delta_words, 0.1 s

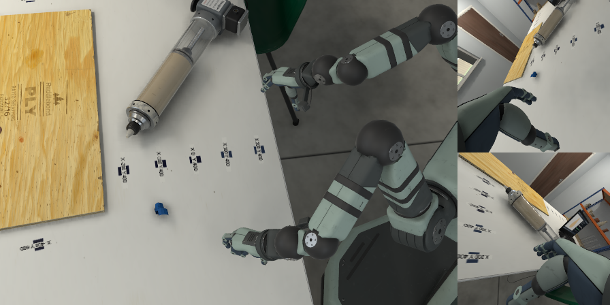R 215 1544 1126, 0 100 0, -81 0 59, 81, tips 13 -10 103, 18 89 104, 3 89 105, -11 90 102. L 126 1564 713, 1 100 0, 87 0 -50, 73, tips 13 5 104, 20 -79 106, 5 -84 105, -9 -34 56. Camera 1679, 5 85 53, 100 -5 0

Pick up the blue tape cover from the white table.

R right 0 tipaway 0 L left 33 down 9 away 25 ccw 7 close 18t500489500i500507500m500511500r500500501
